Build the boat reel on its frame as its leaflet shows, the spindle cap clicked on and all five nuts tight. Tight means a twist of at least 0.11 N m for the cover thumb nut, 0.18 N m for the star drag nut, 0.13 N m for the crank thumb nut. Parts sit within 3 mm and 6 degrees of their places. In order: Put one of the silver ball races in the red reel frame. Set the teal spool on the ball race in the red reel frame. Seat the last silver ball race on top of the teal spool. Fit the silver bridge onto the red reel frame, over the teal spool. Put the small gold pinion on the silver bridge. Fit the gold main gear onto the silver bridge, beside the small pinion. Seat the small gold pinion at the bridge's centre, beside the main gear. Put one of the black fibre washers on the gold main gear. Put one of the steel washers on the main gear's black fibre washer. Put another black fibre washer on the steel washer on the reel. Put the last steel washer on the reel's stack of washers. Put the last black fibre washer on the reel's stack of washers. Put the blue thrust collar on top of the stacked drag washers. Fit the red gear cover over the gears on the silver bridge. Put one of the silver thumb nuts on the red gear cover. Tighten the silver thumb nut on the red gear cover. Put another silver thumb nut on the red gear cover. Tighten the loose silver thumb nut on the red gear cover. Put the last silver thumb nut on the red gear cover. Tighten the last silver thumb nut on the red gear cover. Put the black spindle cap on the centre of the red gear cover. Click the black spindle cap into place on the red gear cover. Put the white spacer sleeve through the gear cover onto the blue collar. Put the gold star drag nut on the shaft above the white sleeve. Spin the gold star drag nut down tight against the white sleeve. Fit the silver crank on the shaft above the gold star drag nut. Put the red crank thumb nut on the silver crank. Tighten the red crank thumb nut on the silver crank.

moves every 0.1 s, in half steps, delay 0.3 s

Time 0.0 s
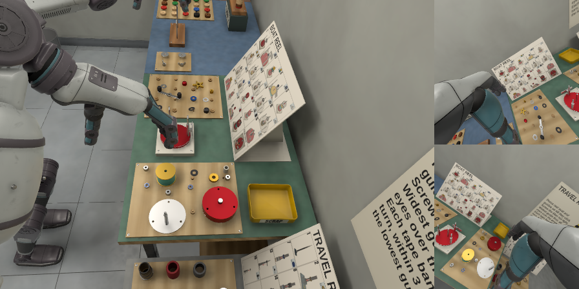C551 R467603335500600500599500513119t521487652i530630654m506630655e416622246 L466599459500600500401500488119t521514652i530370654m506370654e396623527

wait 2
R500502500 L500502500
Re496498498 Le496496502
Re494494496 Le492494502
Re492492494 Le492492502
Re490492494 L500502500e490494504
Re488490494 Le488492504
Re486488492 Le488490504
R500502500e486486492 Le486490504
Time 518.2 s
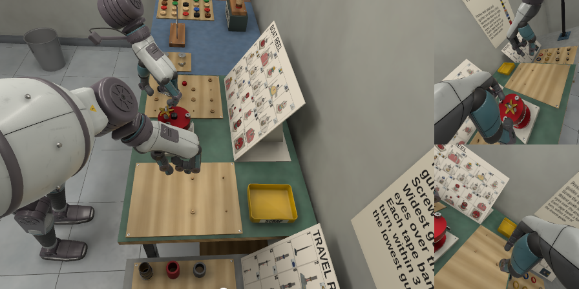C551 R488640342500600500600500507011t522536653i523580655m509555592e415535245 L469638400500600500413500549034t521479640i523404642m509446593e417548520

L500500500
Lt500505500
L500502500t499503500
L500512498
L500522498
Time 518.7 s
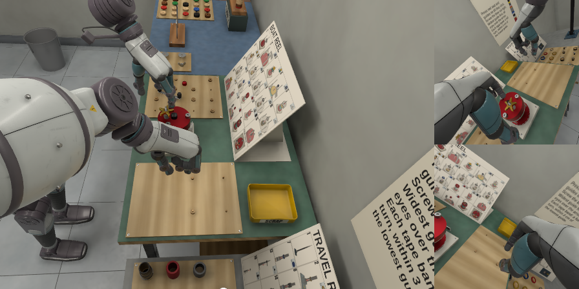C551 R488640341500600500600500507011t522536653i523580655m509555592e415535245 L467637401500600500410500544055t522493653i521389655m509446593e417549521

L500528500
L500530500
L498526500
L498520500e504508496
L496510494
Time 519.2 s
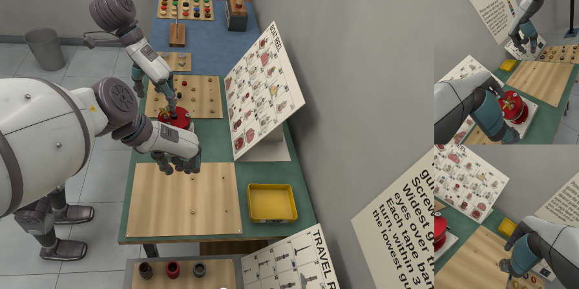C551 R488640341500600500600500507011t522536653i523580655m509555592e415535245 L467640401500600500410500544059t521497653i521388655m509446593e417551520

L492504486
hold
L496500494i501501500
hold
Li501502500
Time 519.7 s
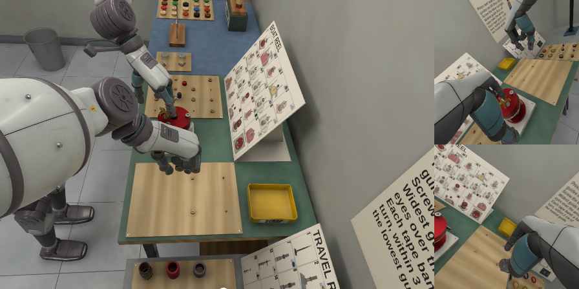C551 R488640342500600500600500507011t522536653i523580655m509555592e415535245 L466645399500600500410500544060t521497653i521387655m509446593e418554519

hold
L490498496
L474498490i501502500
L464500494
L462502506i501503500
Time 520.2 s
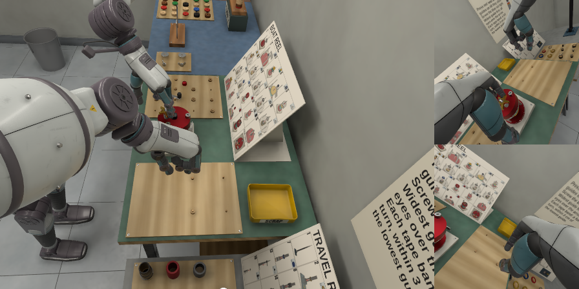C551 R488640342500600500600500507011t522536653i523580655m509555592e415535245 L466645399500600500410500544060t521497653i521387654m509446593e418554518

L468500522e480498522
L478500532i500503500e474492528
L492500536e474490528
L508502538i499503500e476490526
L522502532500498502500e484490518
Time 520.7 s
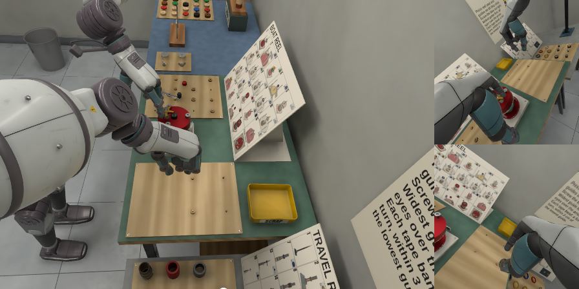C551 R488640341500600500600500507011t522536653i523580655m509555592e415535245 L458645399500600500410500544060t521497653i522387654m509446593e416556521

L534500522i498500500e492488508
L538498506i498498500e506490496
L536500492i498496500e516494486
L530502480i499494500e524500478
L524498468i500493500e526502472
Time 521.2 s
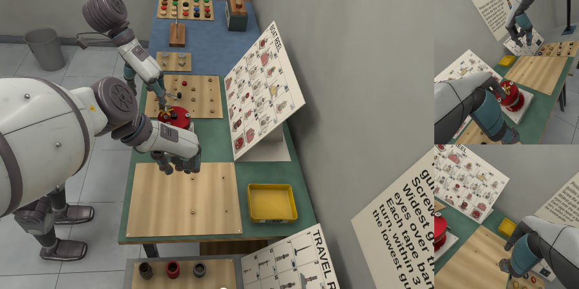C551 R488640342500600500600500507011t522536653i523580655m509555592e415535245 L460645408500600500410500544057t521497653i522392654m509446593e411553526

L508500462i501494500e526506472
L492500460e522508474
L478500468i502498500e514510482
L468498478e506510492
L464500492i502502500e496508504
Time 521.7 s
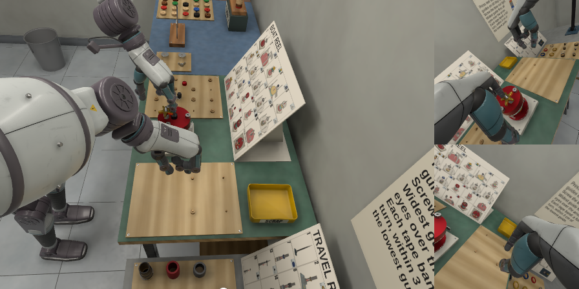C551 R488640342500600500600500507011t522536653i523580655m509555592e415535245 L467645402499600500410499544060t521497653i520387655m509446593e416553521

L462500506e488506514
L470498520i501504501e480500524
L478502532i500505501e474498530
L492502538i499506501e472494530
L508500538e474490528
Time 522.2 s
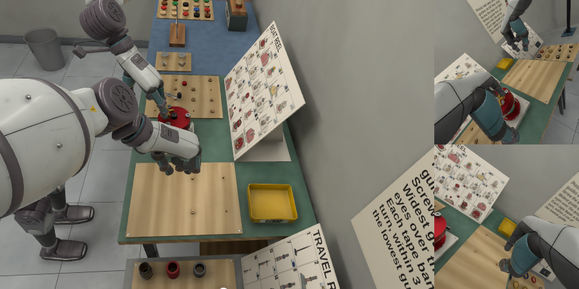C551 R488640341500600500600500507011t522536653i523580655m509555592e415535245 L460645398500600500410500544061t521497653i522384654m509446593e417555519

L522500532i498503500e484488518
L532502524e494488508
L538502508i498499499
L540500492i499497499
L532498478i499495499
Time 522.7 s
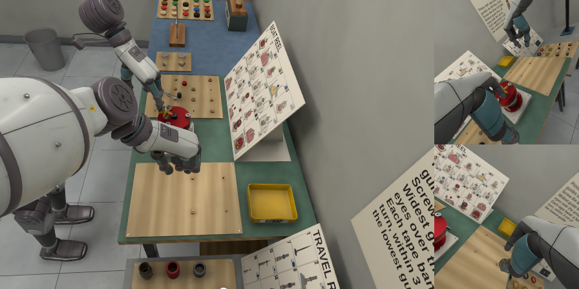C551 R488640342500600500600500507011t522536653i523580655m509555592e415535245 L458645406500600500410500544058t521497653i522391655m509446593e411554526

L522498468i500493499
L506500462i501494499
L492500462e524506474
L478500468i502497500e516504482
L468500476e508506490
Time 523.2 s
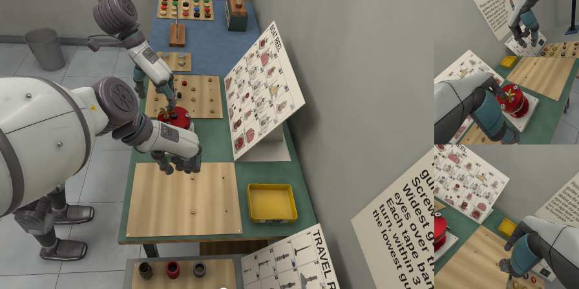C551 R488640342500600500600500507011t522536653i523580655m509555592e415535245 L467645404499600500410499544058t521497653i520390654m509446593e415553522

L464498492i502501501
L462500506i501503501
L468500520i501505501
L478502532i500506501
L492502536i500506501
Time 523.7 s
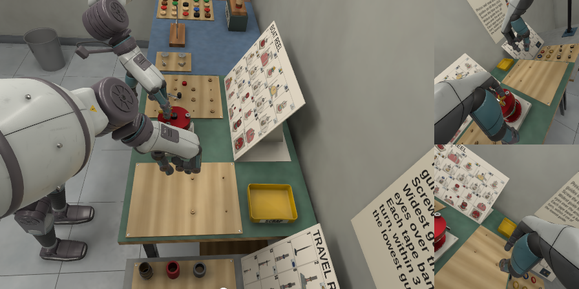C551 R488640341500600500600500507011t522536653i523580655m509555592e415535245 L461645398500600500410500544062t521497653i521383654m509446593e418555518

L508502538i499505501e476486526
L522500532i499503501e486484516
L534500524e494486508
L536502508e506492496
L538498492i499498499e516494486
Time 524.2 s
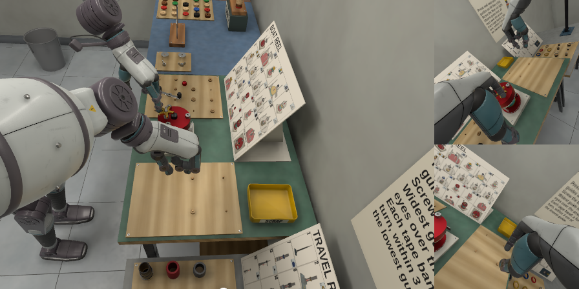C551 R488640341500600500600500507011t522536653i523580655m509555592e415535245 L457645405500600500410500544059t521497653i523389655m509446593e412554525

L528498488i498495499e516496486
Li499493498
Li500493499
Li500495499
Li501495499
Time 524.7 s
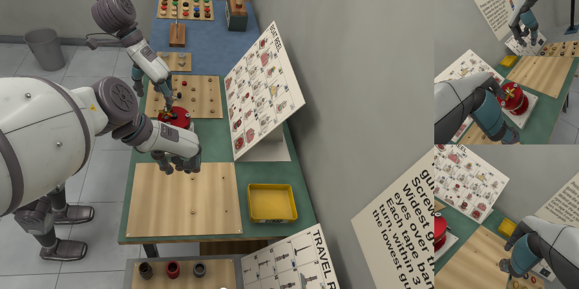C551 R488640342500600500600500507011t522536653i523580655m509555592e415535245 L465645407499600500410499544057t521497653i521393655m509446593e413552524

hold
L504502492
L510502482i501498500
L510500474
L504500472i501499501
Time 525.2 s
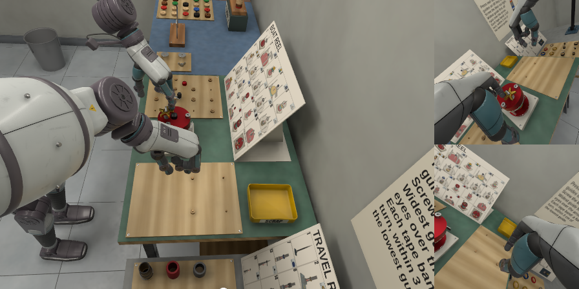C551 R488640342500600500600500507011t522536653i523580655m509555592e415535245 L465645407500600500410500544060t521497653i521387654m509446593e413552524

L496500474i502500501
L488500474i502501501
L482500478i502502501
L476500484i502503501e506502492
L478500490i502504501e504498496
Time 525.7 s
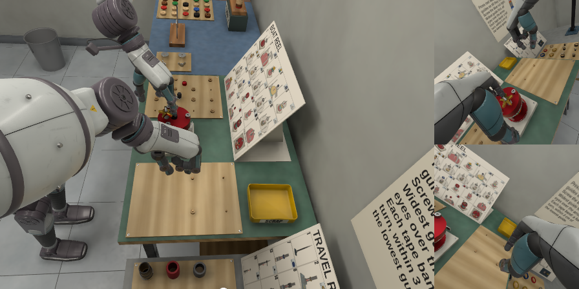C551 R488640341500600500600500507011t522536653i523580655m509555592e415535245 L467645401500600500410500544061t521497653i521385654m509446593e417554520

L486502494i502506501
Li502508501
Li502509501
Li502509501
Li502509501
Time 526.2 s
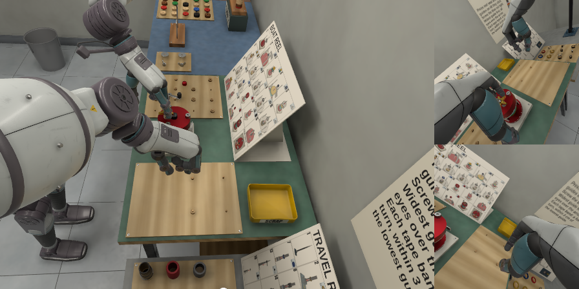C551 R488640341500600500600500507011t522536653i523580655m509555592e415535245 L463645398500600500410500543062t521497653i521382654m509446593e418555518

L492502500i502510501
L484502500
L484502500i501510501
L488502500i501511501
hold
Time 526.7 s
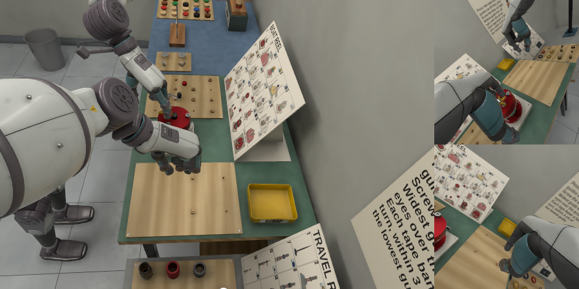C551 R488640341500600500600500507011t522536653i523580655m509555592e415535245 L463645397500600500410500543061t521497653i522385654m509446593e418555518

Li501512501
hold
L490504504i501513501
L482504506
L482504506
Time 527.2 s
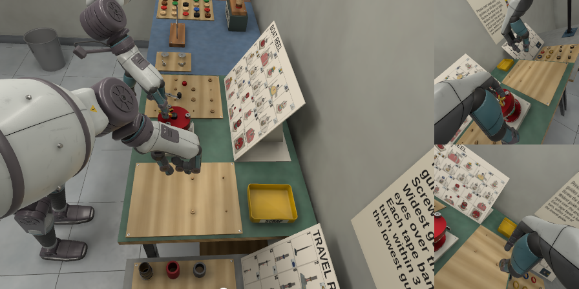C551 R488640341500600500600500507011t522536653i523580655m509555592e415535245 L461645397501600500410500543061t521497653i521385654m509446593e418555518

Li501514501
hold
hold
L494508504
L490508510
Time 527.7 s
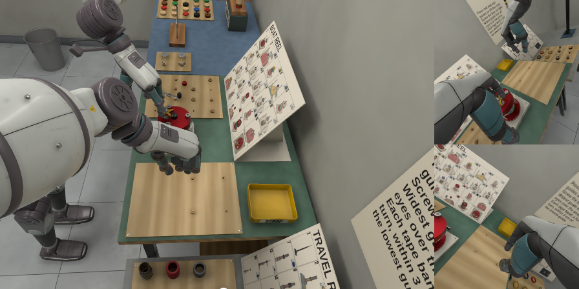C551 R488640341500600500600500507011t522536653i523580655m509555592e415535245 L459644398501600500410501544059t521497653i522389655m509446593e417555519

L486508514i501509501
hold
L490508508
Li499514501
hold
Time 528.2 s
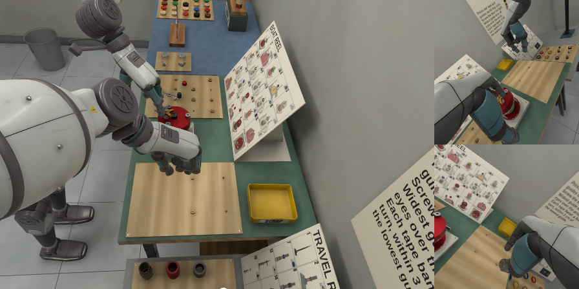C551 R488640341500600500600500507011t522536653i523580655m509555592e415535245 L458644399501600499410501544061t521497653i523385655m509446593e416555521

Li499516500
L492508512
L488508518i499517500
Li499519501
L492506514i498521501
Li498522501
